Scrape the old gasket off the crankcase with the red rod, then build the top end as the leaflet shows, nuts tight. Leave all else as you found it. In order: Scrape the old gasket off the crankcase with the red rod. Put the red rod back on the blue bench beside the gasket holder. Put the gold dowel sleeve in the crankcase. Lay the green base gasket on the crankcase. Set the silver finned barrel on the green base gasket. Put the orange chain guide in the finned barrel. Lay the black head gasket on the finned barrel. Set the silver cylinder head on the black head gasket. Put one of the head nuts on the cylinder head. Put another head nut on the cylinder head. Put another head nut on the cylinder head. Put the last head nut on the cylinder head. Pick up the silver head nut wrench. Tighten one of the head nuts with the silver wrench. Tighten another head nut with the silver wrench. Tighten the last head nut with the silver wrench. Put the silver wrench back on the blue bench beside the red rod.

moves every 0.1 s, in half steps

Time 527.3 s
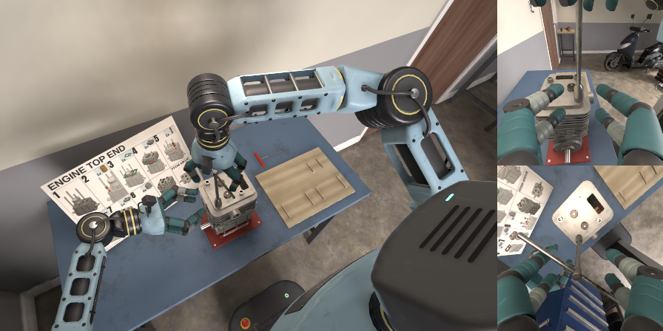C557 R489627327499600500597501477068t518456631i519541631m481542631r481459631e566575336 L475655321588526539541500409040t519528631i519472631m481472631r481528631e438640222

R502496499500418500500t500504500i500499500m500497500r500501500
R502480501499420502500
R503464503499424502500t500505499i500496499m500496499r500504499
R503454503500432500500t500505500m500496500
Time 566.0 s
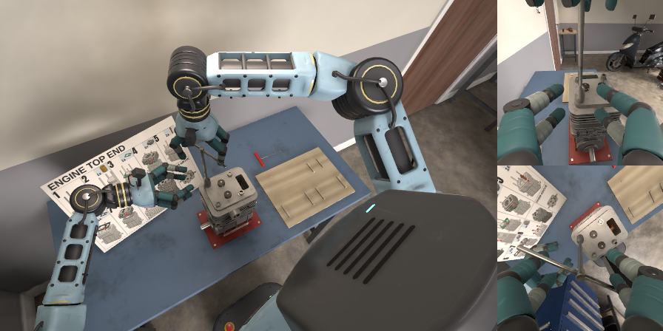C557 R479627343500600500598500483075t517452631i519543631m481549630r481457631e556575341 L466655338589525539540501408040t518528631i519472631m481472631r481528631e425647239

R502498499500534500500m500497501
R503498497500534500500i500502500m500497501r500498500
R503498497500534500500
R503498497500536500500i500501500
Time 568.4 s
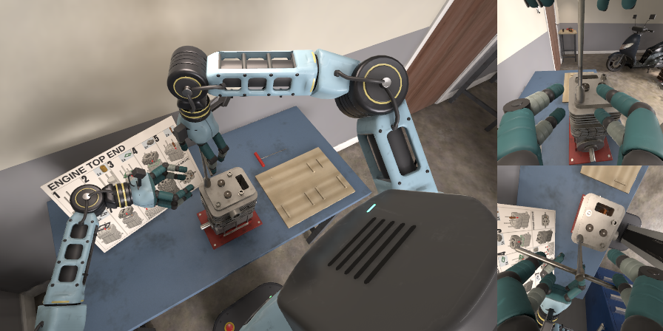C557 R479627343500600500575500434078t516449631i519543631m481553631r481457631e556573340 L466655338589525539540501408040t518528631i519472631m481472631r481528631e425647239

R501498498500522500500i500503500r500497500
R501496498500524500500t502504501m500493501
R501496498500524500500i500502500r500498500
R501496498500524500500
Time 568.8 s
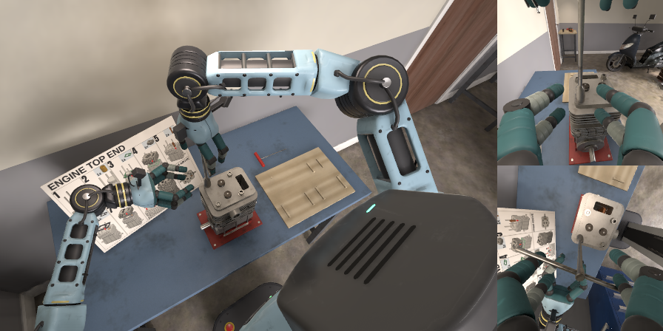C557 R479627343500600500573500431080t516449631i519545631m481553631r481455631e556573340 L466655338589525539540501408040t518528631i519472631m481472631r481528631e425647239

R501496498500526500500t502506501i500499500m500490501r500501500
R503496497500532500500t503510500i500493500m500485501r500507500
R503498497500532500500t503513501i500487500m500479501r500513500e496490491
Rt503514501i500487500m500477501r500513500
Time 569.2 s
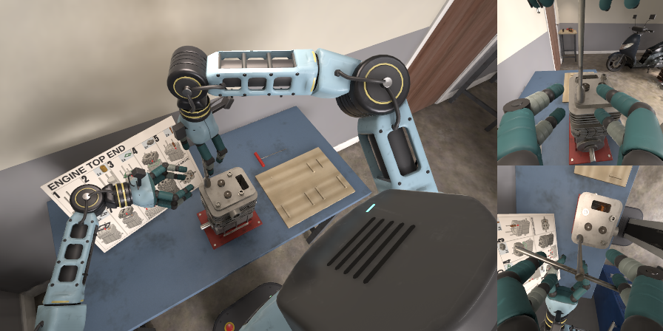C557 R479627343500600500567500425072t516450631i519538631m481552631r481462632e556572339 L466655338589525539540501408040t518528631i519472631m481472631r481528631e425647239

Rt502511501i500495500m500482501r500505500
Rt502508501i500503500m500486501r500498500
Rt502507501i500507500m500489501r500493500
Rt503506501i500508500m500490501r500492500
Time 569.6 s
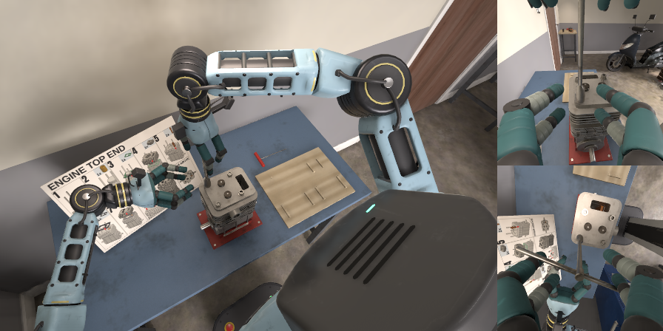C557 R479627343500600500566500425073t516449631i519538631m481552631r481462632e556572338 L466655338589525539540501408040t518528631i519472631m481472631r481528631e425647239

Rt503505501i500507500m500492501r500493500
R501498498500524500500i500505500m500492501r500494500
R502498499500530500500i500504500m500493501
R501498498500536500500t502507500i500501500m500490501r500499500
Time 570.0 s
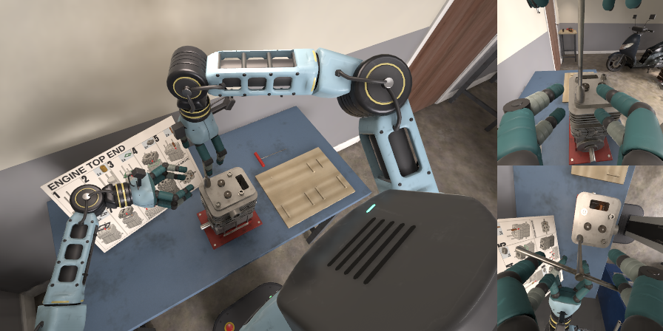C557 R479627343500600500562500422079t516448631i519544631m481553631r481456632e556571338 L466655338589525539540501408040t518528631i519472631m481472631r481528631e425647239

R501498496500540500500t502510500i500495500m500485501r500505500
R501498496500542500500t502515501i500488500m500478501r500513500
R501498496500542500500t503516500i500486499m500476500r500514499
R503498497500542500500t503512501i500494500m500481501r500506500
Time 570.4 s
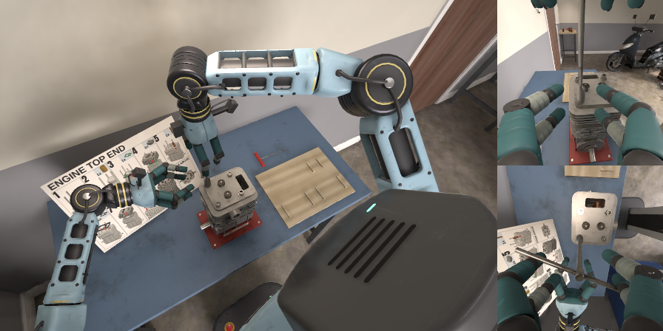C557 R479627343500600500553500415070t515449630i519535631m481552631r481465632e556571338 L466655338589525539540501408040t518528631i519472631m481472631r481528631e425647239

R501498496500500500500t503510501i500502500m500485501r500498500
hold
Rr500496500
hold
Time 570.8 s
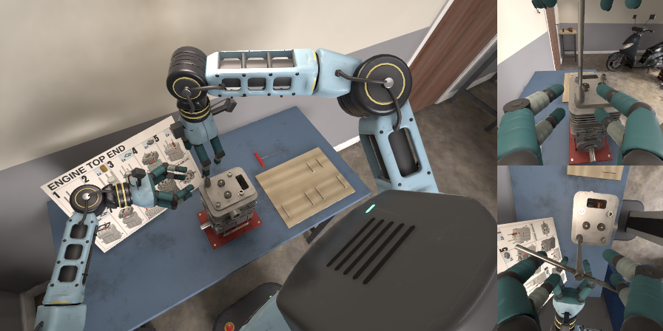C557 R479627343500600500557500418070t517451631i519537631m481550631r481464632e556571338 L466655338589525539540501408040t518528631i519472631m481472631r481528631e425647239

hold
R502500499500508500500t502508500i500502500m500488500r500498500
R502500499500492500500t502506500i500504500m500491500r500496500
R502500499500474500500t502505501i500505500m500492501r500495500
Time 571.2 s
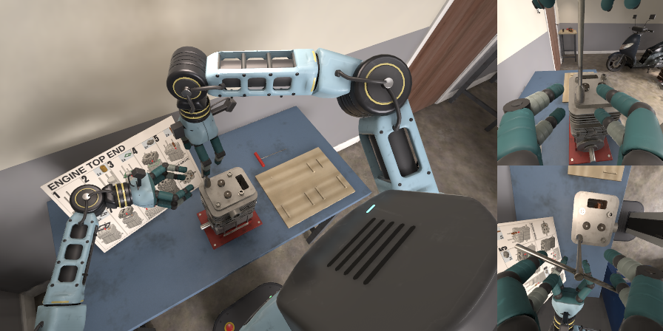C557 R479627343500600500560500420071t518452631i519539631m481549631r481461632e556571338 L466655338589525539540501408040t518528631i519472631m481472631r481528631e425647239

R502498499500452500500t501504501i500506500m500494501r500494500
R502498499501436502500t500509500i500496499m500490500r500504499
R504500501501424502500t500499500i500504500m500499500r500496500
R504496499499418502500t500504500i500498500m500496500r500502500
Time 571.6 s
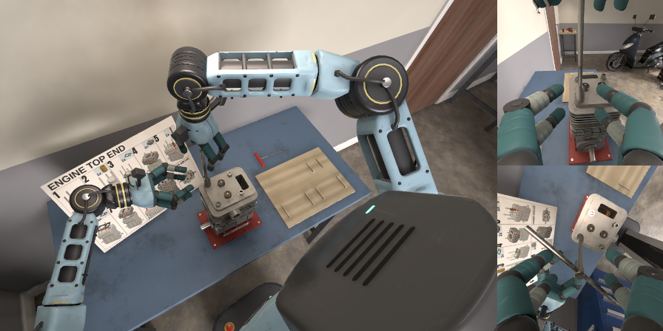C557 R479627343499600500585501447067t519457631i519541631m481542631r481459631e557573340 L465655338589525539540501408040t518528631i519472631m481472631r481528631e425647239

R506482502500420500500t500503500i500495500m500496500r500505500
R504464501500424500500t500513499i500481498m500483498r500518498
R506454502500432500500t500505500i500495500m500496500r500504500
R506456500500442500500t500505500i500497500m500496500r500503500e496494493
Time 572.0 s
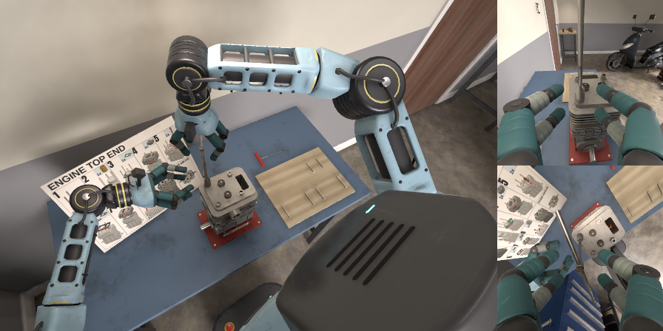C557 R479622343499600500599501488049t519466631i519531631m481533631r481469631e556575341 L466655338589525539540501408040t518528631i519472631m481472631r481528631e425647239

R506470500500462500500
hold
R504494499
hold
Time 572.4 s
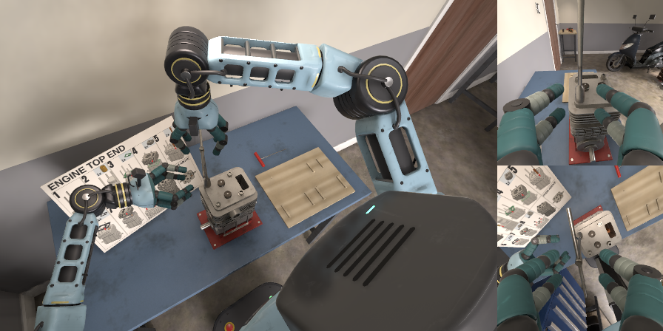C557 R480619343499600500600501500050t519466631i519532631m481533631r481467631e556574340 L465655338589525539540501408040t518528631i519472631m481472631r481528631e425647239

hold
R502518499500490500500t500505500i500495500m500495500r500505500
R501536496502482501500t500511500i500489500m500489500r500511500
R501552496500476500500t500507500i500495500m500494500r500505500
R501552496500476500500t500512497i500481495m500481495r500519495
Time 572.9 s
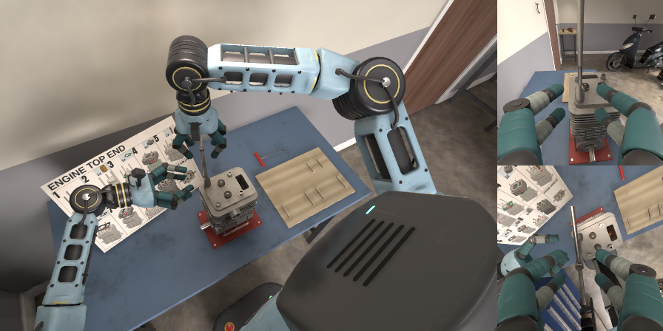C557 R479624342500600500600500508035t519474631i519526631m481527631r481474631e556575341 L466655338589525539540501408040t518528631i519472631m481472631r481528631e425647239

R501538496499482502500t500505500i500495500m500495500r500505500
Rt500514496i500480493m500480493r500521493
Rt500526488i500465480m500465480r500535480
Rt500498501i500504502m500503502r500496502
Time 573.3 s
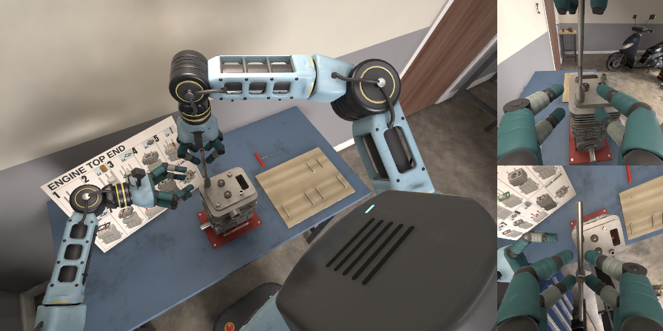C557 R479628342499600500599501516013t519484629i519513628m481514628r481487628e557577343 L465655338589525539540501408040t518528631i519472631m481472631r481528631e425647239

hold
Rt500495505i500508507m500507506r500494506
Rt500501502i500502503r500499503
hold
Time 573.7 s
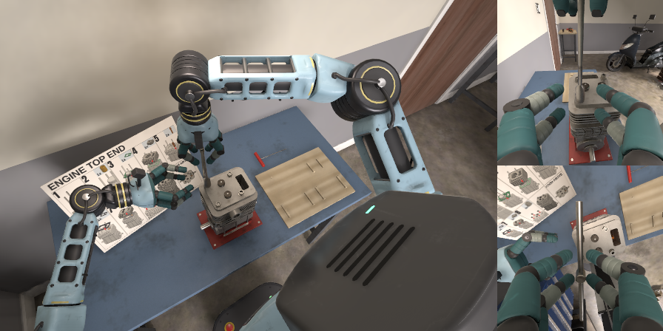C557 R479628342499600500599501516014t519484631i519514631m481515631r481486631e557577343 L465655338589525539540501408040t518528631i519472631m481472631r481528631e425647239

Rt500505500i500496500m500495500r500505500
Rt500505500i500495500m500495500r500506500
Rt500505500m500495500r500506500
Rt500505500i500495500m500495500r500506500
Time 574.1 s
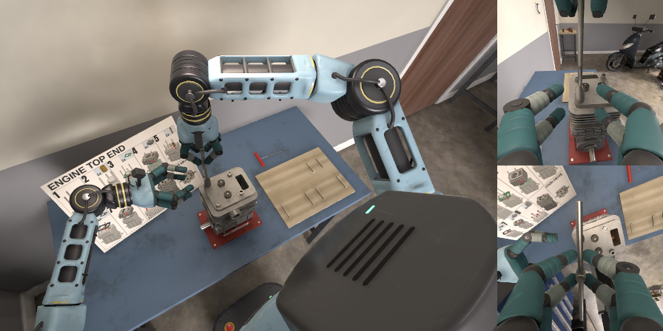C557 R479628342499600500599501516004t519490631i519510631m481510631r481491631e557577343 L466655338589525539540501408040t518528631i519472631m481472631r481528631e425647239

Rt500505500i500495500m500495500r500505500
Rt500502500i500499500m500499500r500502500
Rt500511494i500483491m500483491r500518490
Rt500525484i500464473m500463473r500537472
Rt500535471i500453450m500453450r500547448
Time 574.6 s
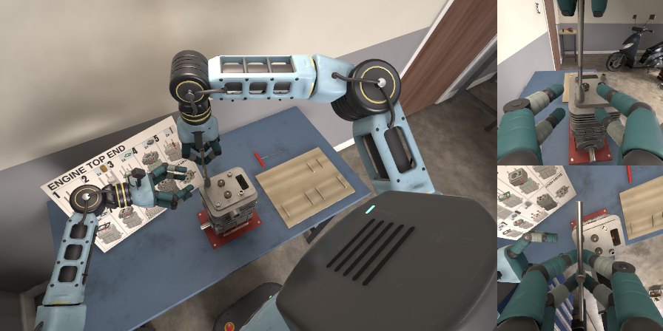C557 R479628342499600500599501516000t519495630i519505630m481506630r481496631e557577343 L466655338589525539540501408040t518528631i519472631m481472631r481528631e425647239

Rt500536468i500453444m500452443r500547442
hold
Rr500547442
R504496499
R504490501
R502482501
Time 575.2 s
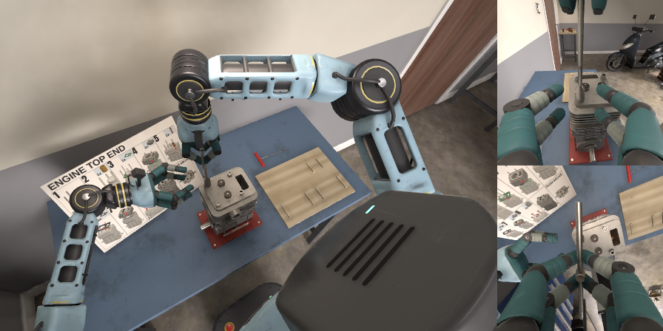C557 R479628342499600500599501516000t519497629i519505630m481505630r481496631e557577343 L466655338589525539540501408040t518528631i519472631m481472631r481528631e425647239

R502478501
R502478501
R502474499t500529474i500452441
R502464499t500529475
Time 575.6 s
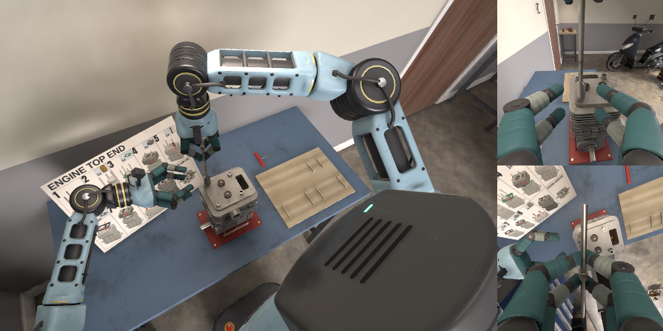C557 R479625343499600500599501516000t519501626i519506631m481505630r481496630e556577342 L465655338589525539540500408040t518528631i519472631m481472631r481528631e425647239

R505454497
R507452498
R504452499m500460450r500542446
R504460501i500451440
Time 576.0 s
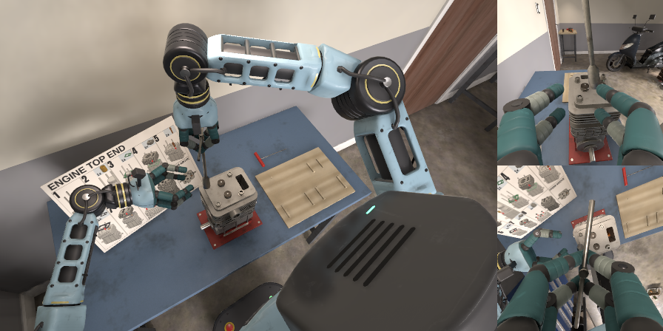C557 R479617342499600500599501516000t519501626i519507632m481499627r481501629e556574340 L466655338589525539540501408040t518528631i519472631m481472631r481528631e425647239

R502474501
hold
hold
hold
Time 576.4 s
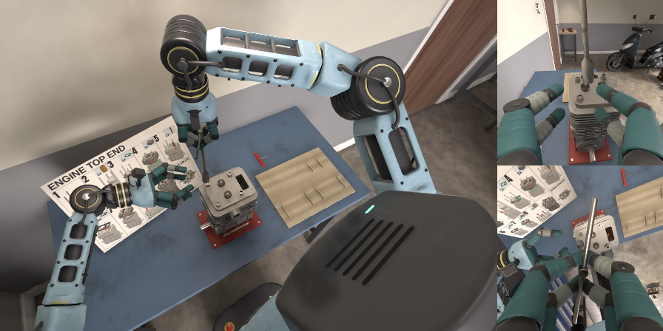C557 R479615343499600500599501516000t519501626i519507632m481499627r481501629e555574339 L465655338589525539540501408040t518528631i519472631m481472631r481528631e425647239

hold
R511488497502496501500
R519480497502492501500
R533480494504486501500
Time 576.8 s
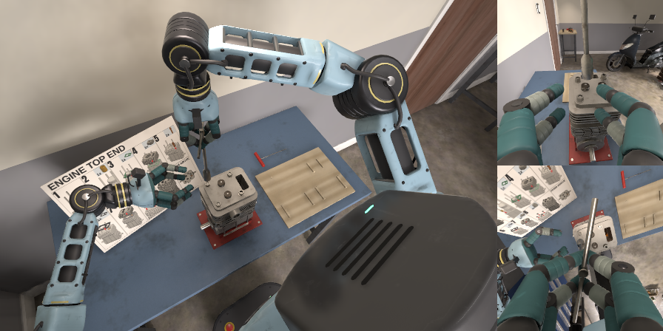C557 R480613342499600500598501518000t519501626i519507632m481499627r481501629e556573339 L465655338589525539540501408040t518528631i519472631m481472631r481528631e425647239

R542488490504482501500
R547494487504480501500
R549498486504478501500 L509498498t500499500i500501500
R551498488506476502500 L532498496t500491498i500513497m500512498r500488498
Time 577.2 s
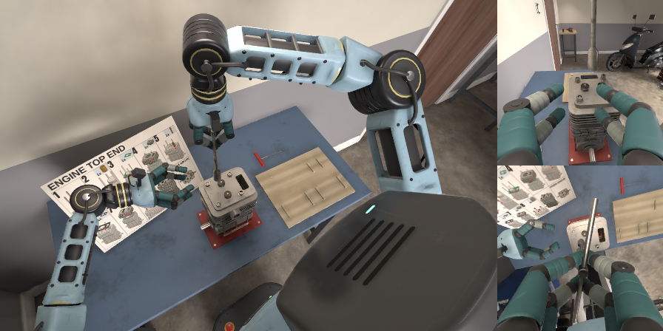C557 R487612341497600503595502530000t519501626i519507632m481499627r481501629e563572342 L466655338589525539540501408039t518528631i519472631m481472631r481528631e425647239

R553498489506476502500e551494511 L558498490t500495500i500505500m500505500r500496500
R553496489504476501500e551494509 L578496487t500495500i500505500m500505500r500496500
R553496489504478501500 L585494483t500496499i500506499m500506499r500495499
R553498489504478501500 L588492481t500485495i500522492m500522492r500478492
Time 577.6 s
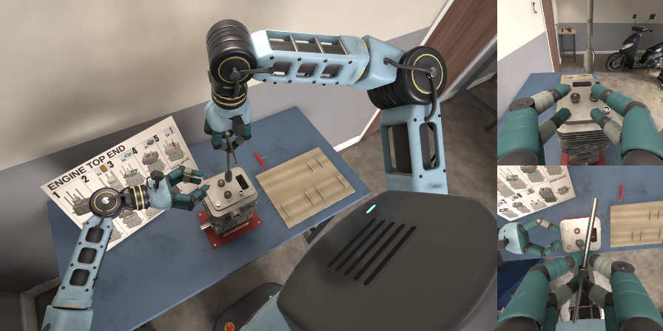C557 R494612339496600505591502541000t519501626i519507632m481499627r481501629e572571343 L476654336589526539540501408026t518521631i519479631m481478631r481522630e425648237

R551498488504478501500 L588492481t500496500i500504500m500504500r500497500
R551498488504476501500 L589494484t500499502i500501502m500501502r500499502
R550498490504476501500 L590496486t500501503i500496504m500496504r500503504
R550498490504476501500 L581500490t500497499i500505499m500505499r500495499
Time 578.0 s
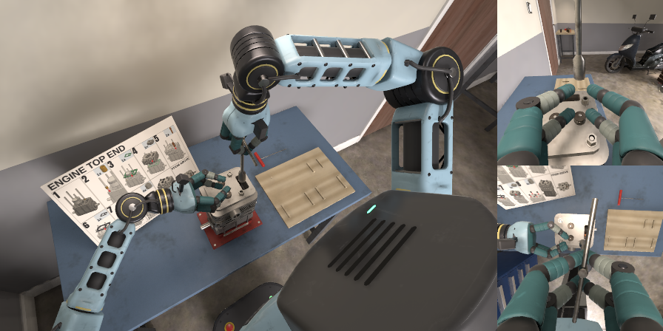C557 R504612338494600508584501554000t519501626i519507632m481499627r481501629e580572345 L492654334589526539540501408013t518515631i519486631m481485631r481515631e426650237

R546500489504480501500 L567504497t500484493i500523489m500523489r500477489
R534498490504486501500 L551510503t500495499i500507498m500507498r500494498
L538512506t500490496i500514493m500514493r500486493
L522510504t500505503i500490504m500492504r500507504
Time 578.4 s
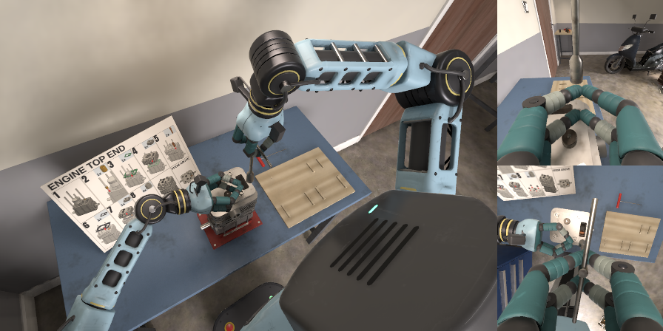C557 R509612337492599509579501561000t519501626i519507632m481499627r481501629e586573346 L501655335589525539540501408000t518508628i519496627m481494628r481506627e428652240

Lt500505502
hold
Li500495502
hold
